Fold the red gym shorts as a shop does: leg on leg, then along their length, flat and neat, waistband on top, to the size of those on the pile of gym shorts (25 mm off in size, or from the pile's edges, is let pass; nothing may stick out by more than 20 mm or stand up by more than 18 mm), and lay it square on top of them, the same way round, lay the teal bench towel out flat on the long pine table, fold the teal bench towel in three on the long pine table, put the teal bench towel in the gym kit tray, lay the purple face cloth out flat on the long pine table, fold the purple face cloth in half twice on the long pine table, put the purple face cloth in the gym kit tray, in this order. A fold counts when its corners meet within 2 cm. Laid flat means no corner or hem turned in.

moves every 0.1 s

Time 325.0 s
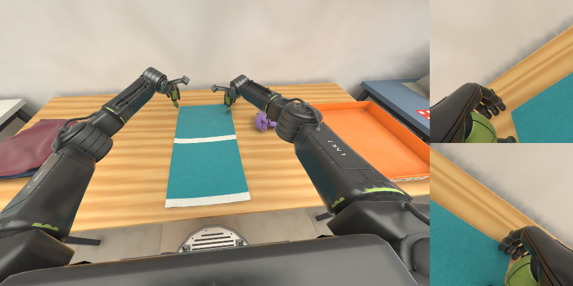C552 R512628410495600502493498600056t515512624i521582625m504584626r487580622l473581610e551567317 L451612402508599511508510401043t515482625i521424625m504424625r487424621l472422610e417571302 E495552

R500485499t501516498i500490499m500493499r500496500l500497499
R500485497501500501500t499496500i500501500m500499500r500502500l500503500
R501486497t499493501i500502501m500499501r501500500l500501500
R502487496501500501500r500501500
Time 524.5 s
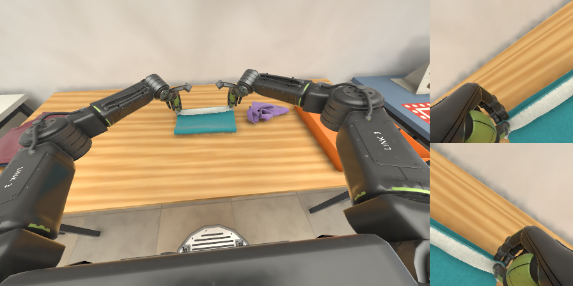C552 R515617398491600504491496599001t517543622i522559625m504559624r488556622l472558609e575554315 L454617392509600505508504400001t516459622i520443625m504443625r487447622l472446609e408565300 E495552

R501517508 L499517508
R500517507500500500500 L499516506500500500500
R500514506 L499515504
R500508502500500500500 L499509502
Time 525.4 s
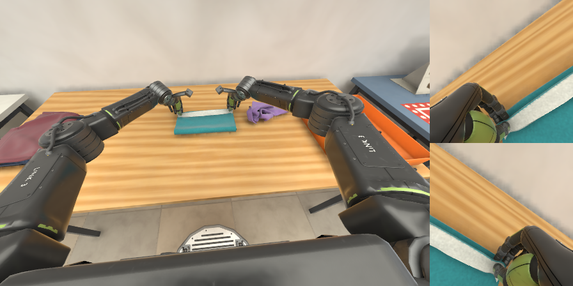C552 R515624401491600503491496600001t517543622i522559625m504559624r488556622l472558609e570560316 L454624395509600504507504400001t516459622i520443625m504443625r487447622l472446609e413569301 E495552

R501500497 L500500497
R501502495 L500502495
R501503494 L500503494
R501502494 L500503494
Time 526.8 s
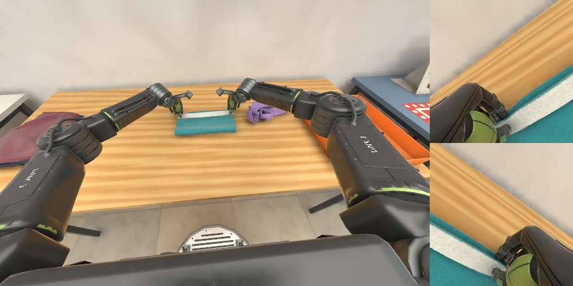C552 R515625400491600503491496600015t515533624i521563625m504564625r488564622l472566609e571560315 L454625393509600504508503400012t515465624i521438625m504438625r487439622l473438609e411570300 E495552

Rt500492501i500505500m500504500 L500497499t499512501i500495500m500495500l500493500
R499497498501500500500t500494500i500506500m500506500r500506500l500506500 L501497499501500500500t499513500i500494500m500494500r500493500l500492500
R499496498502500500500t500496500l500505500 L501497499502500500500t500508500
R500497498503500500500t500494500i500506500m500506500r500506500l500507500 L500497498503500500500i500494500m500494500r500493500l500493500
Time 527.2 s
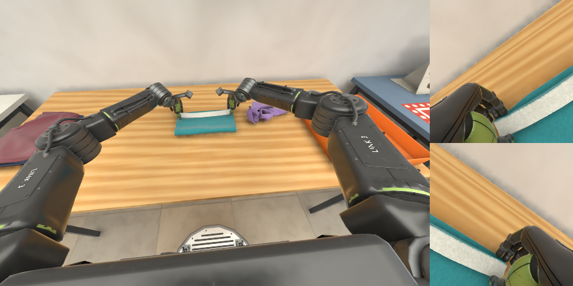C552 R515624400491599504491495599032t515523624i521570625m504570625r487571622l472573609e572560315 L454624393509599505508505400033t514480625i521431625m504431625r487431622l472429609e411570300 E495552

R500497498m500505500r500505500 L500497498503500501500i500495500m500495500r500494500l500495500
R500497498502500500500t500494500i500506500m500506500r500506500l500506500 L500497498503500501500t500503500i500494500m500493500r500493500l500493500
R500497498503500500500 L500497498503500500500i500495500
R501498498503500500500t500494500i500506500m500506500r500506500l501505500 L500497499503500500500t500505500i500494500m500494500r500494500l500494500
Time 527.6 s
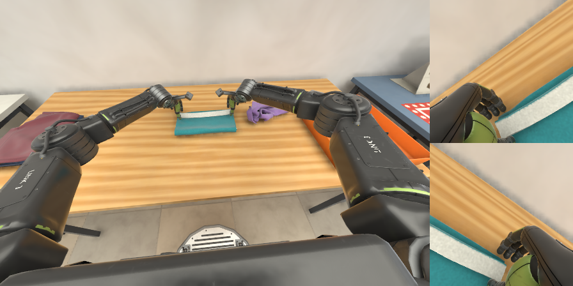C552 R515624399491599508491491599045t515517624i521577625m504577625r487577622l472579609e573560315 L454624393508599510508509401043t515482625i521425625m504424625r487424622l472422609e409570299 E495552

R500497498503500500500l501504500e501496500 L501496499
R500497498503500500500t500493500i500506500m500506500r500506500l501504500e501497500 L500496498502500500500t500507500i500493500m500493500r500493500l501496500
R500496498503500501500l500504500 L500496498503500500500t500504500i500496500m500496500r500496500l500496500
R500497498502500501500t500493500i500507500m500506500r500506500l500507500 L500497498503500500500t500507500i500493500m500493500r500493500l500493500
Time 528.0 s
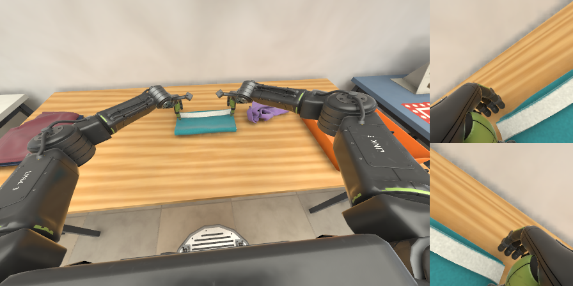C552 R515622399490599512491487599057t514511625i521583625m504583625r487583622l473585609e575558315 L454622393508599513507513401056t515488625i521418625m504418625r487417622l473416609e408570298 E495552

R500497498502500500500l500504500 L500497498503500500500i500496500m500496500r500496500l500495500
R500497498503500500500t501494500i500507500m500507500r500507500l500506499 L500497498503500500500t500508500i500493500m500493500r500493500l500494499
R500496498503500500500i500504500l500503499 L500496498503500500500i500495500m500495500l500496499
Rl500503499 L500497498
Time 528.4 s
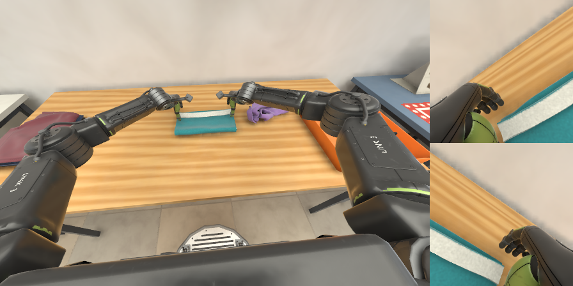C552 R515622399490598516491483598071t515504625i521590625m504590625r487590622l473592608e576558314 L454621393508598518508517402070t515496625i521411626m504411625r487410622l472408608e406571297 E495552

R500498498
Rt500499500
hold
R500499499i500499500r500497500l500498501 Lt500497500i500502500m500502500r500502500l500501500
R499499500499500500500t500506500i500497500m500499500 L500499500499500500500t501496500m500501500
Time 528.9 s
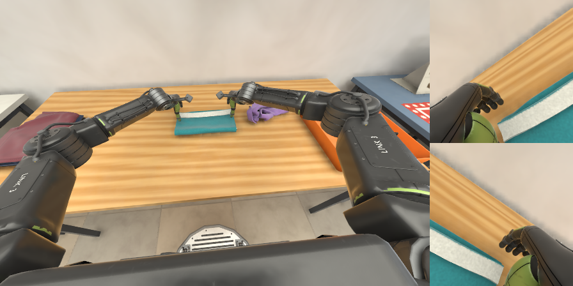C552 R515621399490598516491483598073t515503625i521590625m504591625r487591622l473593608e577558314 L454621393508598518508517402072t515497625i521410625m504410625r487409622l472409609e406571297 E495552

R498500502498500500500t500504500i500495500m500495500r500496500l500497501 L500500501497500500500t500497500i500504500m500505500r500504500l500503501
R498500502497500500500t500504500r500497500l500497501 L500501501497500500500t500497500i500504500
R499501502497500500500t500504500i500495500m500495500r500495500l500495500 L500501501497500500500t500498500i500502500m500501500r500505500l500502500e506495504
R499501502497500500500t500501500i500499500m501500500l500496500 L500501501497500500500t500490500i500505500m500502500l500501499
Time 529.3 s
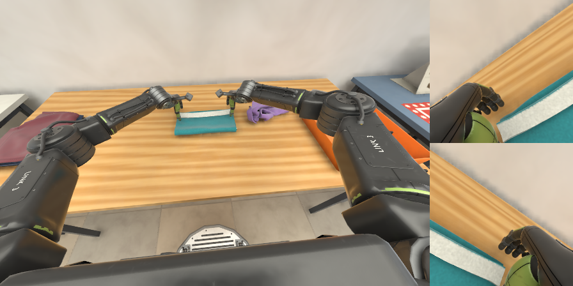C552 R515622400490599512491487599063t515507625i521585625m504586625r487586622l473588609e574558315 L454622393508599514507513401064t515493625i521414625m504414625r487414622l473414610e408569299 E495552

R499501501497500500500t500506500i500497500m500499500r500495500l500495500 L500500501497500500500t500497500i500505500m500505500r500505500l500500499
R499501501497500500500t500504500i500496500m500495500 L500501500497500500500t500497500m500505500r500504500
R500501501498500499500i500495500m500495500r500495500l500495500 L500501500497500500500t500497500i500505500m500505500r500505500l499502498
R500501500498500499500t500504500i500495500m500495500 L500501499497500500500m500505500r500504500
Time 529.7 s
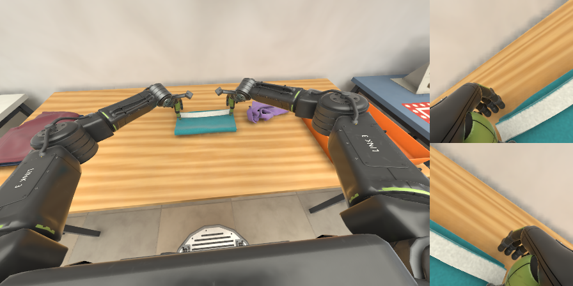C552 R514623401491599508491491599054t515512625i521581625m504582626r487581622l473583609e571559316 L454623394508599509507508401054t515488625i521419625m504419625r487419622l474417611e410569300 E495552

R500501499497500500500t500501500i500499500m500499500 L499501499498500499500
R500501499t500507500i500497500m500498500 L500501499i500502500m500501500
R500502499t500502500i500499500m500497500 L500502499499500500500t500492499i500505500m500502500
R500502499t500506499i500496499 L500502499t500499500i500501500m499500500
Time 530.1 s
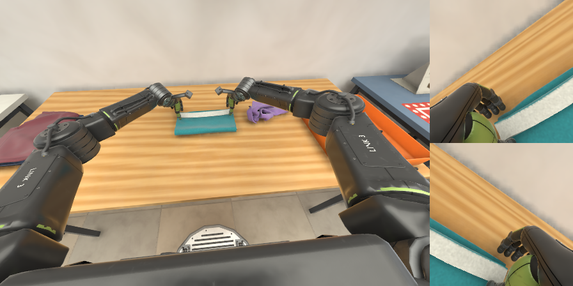C552 R514624401491599505491494599047t515517625i521578625m504580626r487579622l473580609e570559316 L454624394509599507507506400046t515484625i521423626m504422625r487422622l473420609e411569300 E495552

R500502499t500499500i500501500 L500503499i500499500
R500503499i500501500 L500503499t500503500
R500503498 L500502498
L500501498m501500500
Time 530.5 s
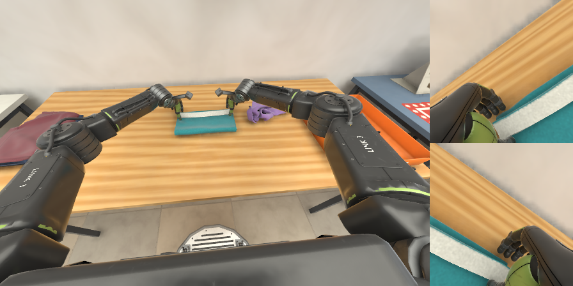C552 R514626401491599505491494599046t515517624i521578625m504578626r487579622l473580609e569560316 L454626394508599506507506400046t515483624i521423626m503422625r487422622l473419609e412569300 E495552

hold
R500499499t499498500 Lt500502500
hold
hold
Lt500502500
hold
R500499498 L500500498t500502500
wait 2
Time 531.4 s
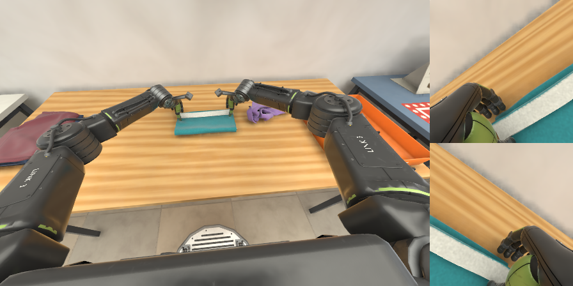C552 R514626401491599505491494599047t515516624i521578625m504578626r487579622l473580609e569560316 L454626394508599506507506400047t515484624i521422626m504422625r487422622l473419609e411570300 E495552

hold
Rt500501500i500498500m500498500r500497500l500498500 L500499499t500500501i500502500m500502500r500502500l500502500
R500498499t500503500m500499500r500494500l500494500 L500498500t500497500m500501500r500506500l500507500
Rt501510499i500495500m500497499 Lt500496500i500504500m500504500r500504500l500504500
R500498500t500503500i500499500m500499500r500495500 Lt500493499i500504499m500502499r500506500l500505500
R500498500t500508499i500496500m500496500r500496500l500497500 Lt500496500i500504500m500505500r500502500l500502500
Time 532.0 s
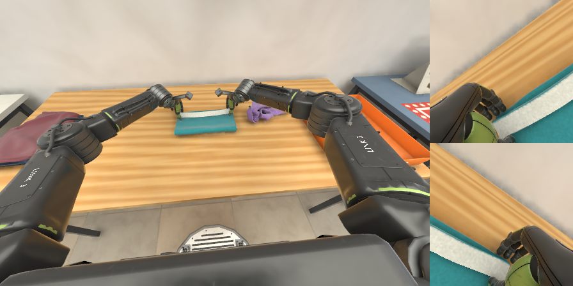C552 R514626401491599505491494599038t515522624i521574625m504575625r487573622l473574609e569560316 L454626394508599506507505400040t515481624i521426625m504425625r487427622l473425609e412570300 E495552

Rt500501500i500499500m500499500 L500499500t500497500i500502500m500501500r500504500l500504500
Rt500509498i500495499m500498499l500498500 Lt501490498i500505499m500503499r500503500l500504500
Rt501515497i500491499m500496499r500498500l500498500 Lt501482496i500510498m500505499r500504500l500504500
R500499500t501517496i500491498m500495499l500498500 Lt501482496i500510498r500503500l500503500
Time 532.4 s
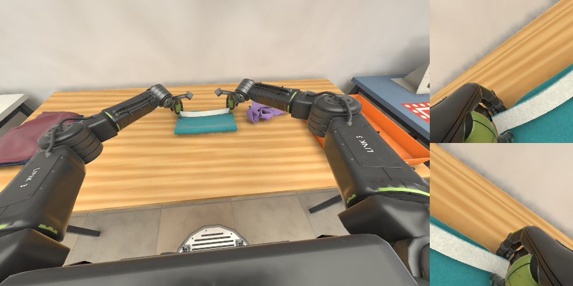C552 R514626401491599505491494599027t515529623i521570624m504573625r488570622l472572609e569560316 L454626394508599506507505400026t516472623i521432624m504429624r487431622l473429609e412570300 E495552

Rt501514496i500492498m500495499r500497500l500497500 L500498500t501486497i500508499m500505500r500503500l500503500
Rt500507498i500495499m500496499r500496500l500496500 Lt500493499m500504500r500504500l500504500
Rt500499501i500498501m500497501r500496500l500496500 Lt500501501i500502500r500505500l500505500
Rt500497502l500497500 Lt499504501m500502500l500504500
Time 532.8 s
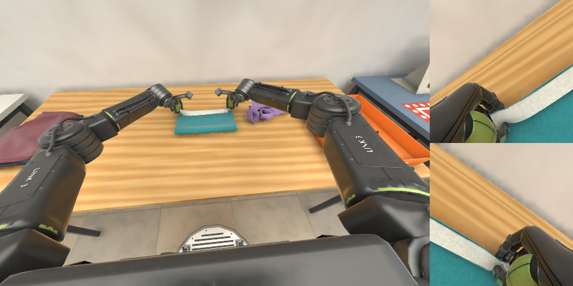C552 R514626402491599505491494599011t516539621i521563624m504567624r488566622l472568609e569560316 L454626395508599506507506400009t516460621i521439624m504434624r487436622l472434609e412569301 E495552

Rr500498500l500497500 L500499499t499506502i500499501r500501500l500501500
R500498500t500501500i500497499m500498499r500497500l500497500 Lt499509503i500495502m500498501
Rm500498499r500497500l500497500 L500499500t500503502i500497501m500499501r500501500l500501500
R500499499t500500501i500499500m500498500r500497500 Lt500498500i500501500m500501500r500502500l500502500
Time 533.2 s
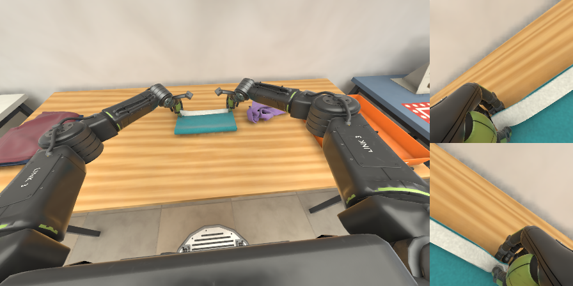C552 R514626402491599505491494599011t516537622i521562624m504565624r488562622l472564609e568560316 L453626395508599506507506400018t515468624i521435625m504434625r487437622l472435609e412570301 E495552

Rt500499501 Lt500497500i500502500m500501500
Rt500498501l500499500 Lt500499500i500501500r500502500
R500499499t500504499i500497500m500498500r500499500l500498500 L500499499t500496499i500502500m500502500l500501500
R500499500i500496499r500499500 Lt500495498i500503499r500502500l500502500
